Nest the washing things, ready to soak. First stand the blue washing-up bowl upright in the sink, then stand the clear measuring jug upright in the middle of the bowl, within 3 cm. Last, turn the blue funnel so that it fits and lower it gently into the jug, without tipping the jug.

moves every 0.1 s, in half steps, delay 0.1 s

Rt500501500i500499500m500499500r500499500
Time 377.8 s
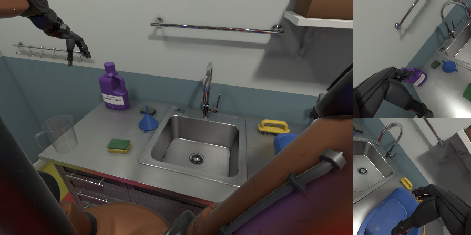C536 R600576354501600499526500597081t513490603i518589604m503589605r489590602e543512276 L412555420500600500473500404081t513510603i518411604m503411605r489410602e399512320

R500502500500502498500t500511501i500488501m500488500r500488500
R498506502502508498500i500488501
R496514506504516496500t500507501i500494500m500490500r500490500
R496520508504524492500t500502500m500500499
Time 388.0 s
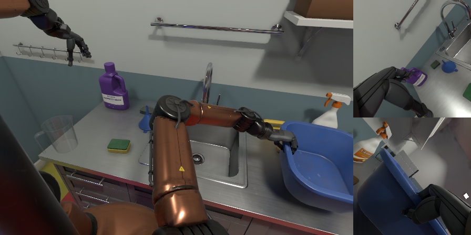C536 R606622377551585486582447478000t513526604i518538604m504538601r490538601e495576355 L412555420500600500473500404081t513510603i518411604m503411605r489410602e399512320

R474494496498490494500e462516494
R452494495498482494500e442502487
R434494491498474494500e422494477
R418492491498468494500e410490467
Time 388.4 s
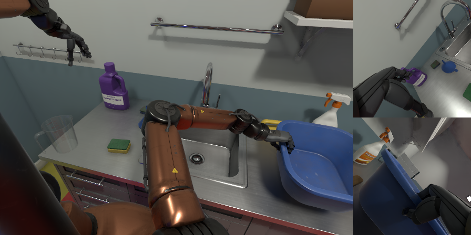C536 R599622377553584491583446487000t513526604i518538604m504538601r490538601e483575352 L412555420500600500473500404081t513510603i518411604m503411605r489410602e399512320

R410492491498464494500t505537480r500497498e408490459
R410494493498462494500e407496453
R414498493498462494500e417496451
R418500495498462494500e431496451
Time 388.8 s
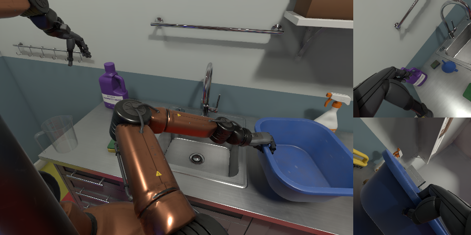C536 R580622376554584506583445510000t514526604i518538604m504538601r490538601e466571343 L412555420500600500473500404081t513510603i518411604m503411605r489410602e399512320

R414504499500460496500e433494449
R406502501500454492500e431498443
R412496503500454490500e437506447
R426502507500460494500e458512461
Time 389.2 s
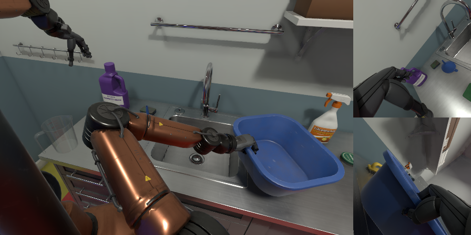C536 R563623376551584520577446533000t514527604i518538604m504538601r490537600e454568333 L412555420500600500473500404081t513510603i518411604m503411605r489410602e399512320

R436508511500462496500e468516468
R440508515500462496500e472518472
R442506517502462496500e478520478
R444504519502462496500t503537479i498488494m500491493e484520484
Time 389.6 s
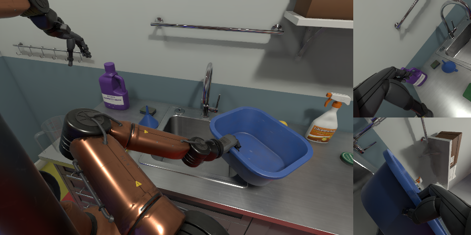C536 R549626380542584533564446554000t514527604i518538604m504538601r490538601e449568328 L412555420500600500473500404081t513510603i518411604m503411605r489410602e399512320

R446500525502462496500e490518490
R450500529502462496500e494518496
R450502531502462496500e504512502
R452502535502462496500e510508510
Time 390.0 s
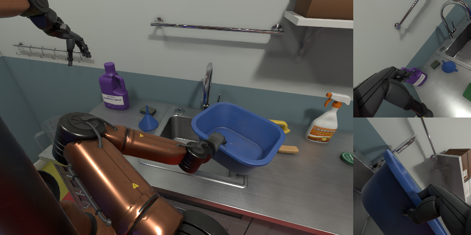C536 R537627385531585543546447571000t514527604i518538604m504538601r490538601e448569327 L412555420500600500473500404081t513510603i518411604m503411605r489410602e399511320

R456500539504462496500e512510514
R460498538504464496500e514518516
R464500536504468498500e514520516
R472498528504476498500e510516512
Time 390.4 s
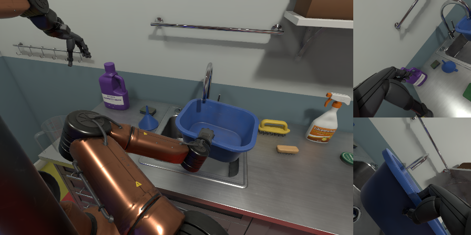C536 R527629394518585549525447581000t514527604i518538604m504538601r489538601e451570331 L412555420500600500473500404081t513510603i518411604m503411605r489410602e399511320

R482498516504484498500e506516508
R492494506e506512504
R496494502506498498500e502508502
R498494500508500500500e500510500
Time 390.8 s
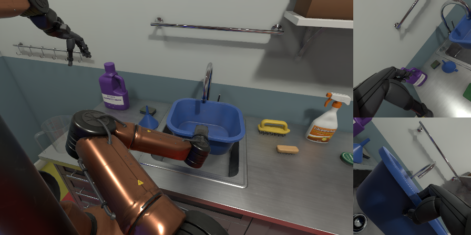C536 R524629397513585551517448584000t513527604i518538604m504539602r489540602e452570332 L412555420500600500473500404081t513510603i518411604m503411605r489410602e399511320

Re500510502
R500496498508500500500
hold
hold
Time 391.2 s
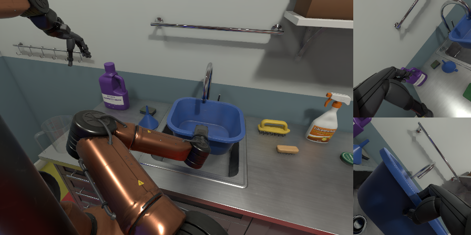C536 R524629398512584552517446583000t513527604i518538604m504538601r489539601e452571332 L412555420500600500473500404081t513510603i518411604m503411605r489410602e399512320

R498504498506502498500t504537480i498489495m500489492r502495497 L494508494502496500500t500497501i500503501m500504500r500504500
R496514498 L486520490504492500500t500489501i500512501m500512500r500512500
R492532498506502500500e492530500 L474534484506488500500t500488501m500512500r500512500
R492548498i498487494r501496498e492544500 L466548478506482500500t500488500i500511500m500512500r500512500e496496484
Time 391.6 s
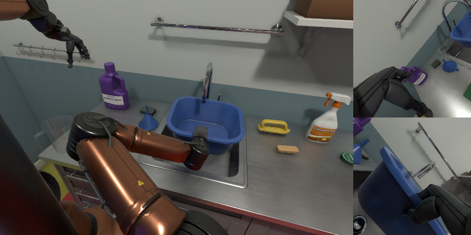C536 R523632398512584553518446582000t513527604i517539604m504538601r490539601e451574332 L410558419500600502477502403072t513504605i518419606m503418605r489418602e398511317

R492564498504504498500e492558500 L458562475508476500500t500490500i500509500r500506500e494496466
R494574500502504498500 L454568473510474502500t500491500i500505500r500506500
R496578498500502500500e516528520 L448572469512472502500t500496500i500503500m500504500r500504500
R498578498498500500500e528512530 L452572471512474502500t500489499i500505500m500504500
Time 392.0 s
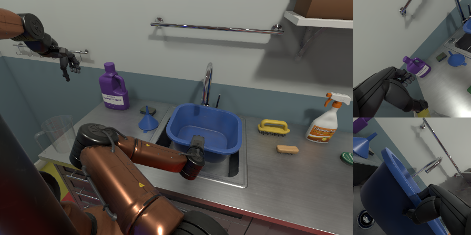C536 R522648398513585552520447582000t513527604i518538604m504538601r491539601e453583335 L400572414498600509495508400051t513491605i518429606m503427605r490427602e397510310

R498564500498500500500e524520524 L458564475510476502500t501477496i500513499m500508499
R500550500496500500500e516522514 L462558476508478500500t500502500i500500499m500501500r500501500e500500498
R500538500496500500500e516510514 L466548478508482500500i500496500e504498502
R500526498498500500500e516500514 L474538482506486500500e506498506
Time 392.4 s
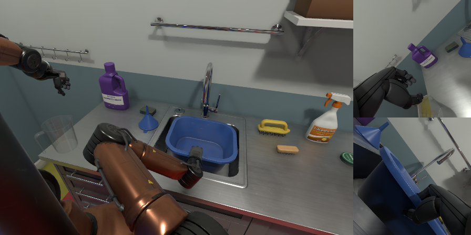C536 R521662398512588547521452585000t513526604i518538604m504538601r491539601e458585339 L391586409496599515512516402035t513481604i518435605m503432605r490429602e397510309

R502514500498500500500e514496510 L480528488504488500500e504498504
R502510500498498500500e510498508 L482526490504490500500e498500504
R500510498498498500500e506504504 L482526488504490500500e496502506
R500510498498500500500e504506502 L484524488504490500500e498500504
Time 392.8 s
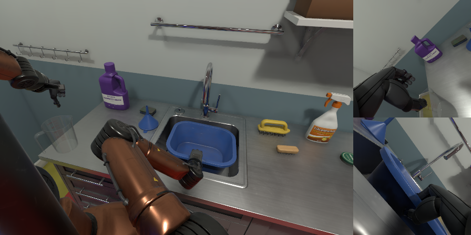C536 R522667397511590542521456588000t513526604i518538604m504538601r491539601e461584342 L387593407495598518520519404048t513491605i518430605m503430605r490430602e397510310

R502514500496500502500t505537479i498489494m501489491r500497498e506504504 L478530486504488500500e500500504
R502516502492500502500e510502508 L474538486504488502500e490508514
R504518500490500502500e512500508 L472544484506488502500e484508518
R502516500492498502500e512502508 L480538488506490500500e486508518
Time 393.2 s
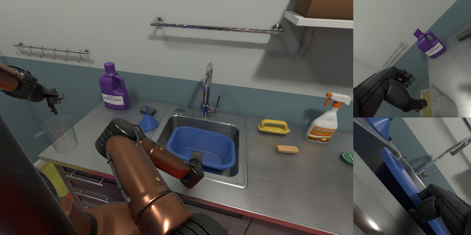C536 R522671398509593535521463591000t513527604i517538604m504538601r490539601e464583344 L382600404493598520528522406048t513491605i518430605m503430605r490430602e395511313

R502516500492498502500e510502506 L482530488e490508516
R502514498492500502500t505535480i499488494m501487489e508498506 L486526490502496500500
R502514500492500502500e512494508 L488524492
R502516500490500502500e512494508 L486526492500496500500e482510510
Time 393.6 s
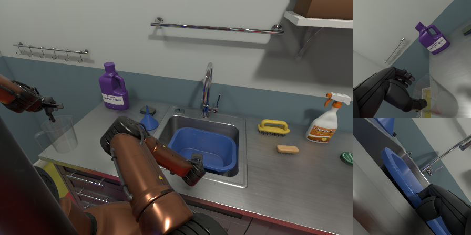C536 R522675397507595529521470593000t513529603i517539604m504539601r490539601e467583345 L378607402492597523532524408048t513491605i518430605m503430605r490430602e393513316

R502514500490502502500e512494508 L488526492500498500500e474514506
R502510500490502502500e512494508 L486522492e468516500
R502512500490500504500e514494508 L490520494e468516498
R504514500488500504500e518494510 L490520494e470516498
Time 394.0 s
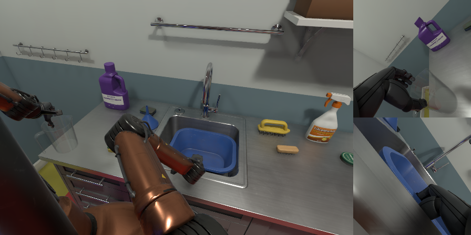C536 R522678397506597522521477595000t513530603i518539604m504539601r490540601e469583347 L376613401492597522533524409048t513491605i518430605m503430605r490430602e387516317

R504518500486500504500e522492512 L492518496e474516498
R504520500484500504500t504533482i498485493e524490512 L494514496e478512498
R502518500486500504500e524488512 L496508498
R502516500488502504500t503531483i497482491r501494497e520490510
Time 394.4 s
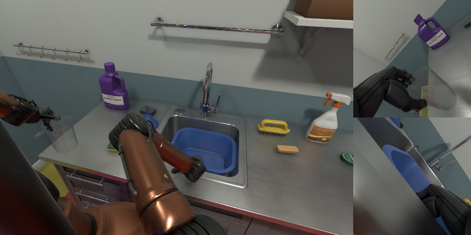C536 R523680398504598517520482596000t514531602i518541605m504541600r490541601e472582348 L374616399492597522533524409048t513491605i518430605m503430605r490430602e382519317

R504514498488502504500e516488508
Re518488508
Re518488508
R502508496
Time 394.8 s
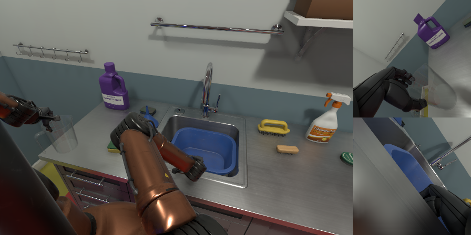C536 R523681398504599517521483596000t514531602i518541605m504541600r490541601e472583348 L374617399492597523533524409048t513491605i518430605m503430605r490430602e382519317

R502510496486502506500t502524489i498486493m501489493r501495498 Lt500494500i500505500m500505500r500505500
Rt500508497i499495498m500495498r500498499
Rt500499500i500501500m500501500r500501500 Li500505500m500505500r500505500
Rt500497500i501502501m501502500r500503500 L502500500t500496500m500501500r500503500
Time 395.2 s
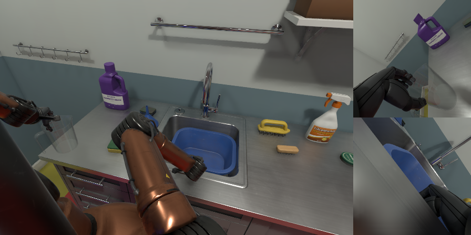C536 R523681398504599515521485597000t514530602i518543606m503542601r490542602e473582349 L374616400492597523533524409039t513486605i518435606m503434605r490434602e383519317

R500506498t500497500i500504500m500504500r500504500 Lt501488498i500507499m500504499
Rt499484501i501524499m500520503r500524501 Lt500496500i500503500m500502500
Rt499474501i500529497m500529503r500526500 Lt500502500i500499500m500501500
Rt499473500i499522498m500521503r500519500 Li500497500
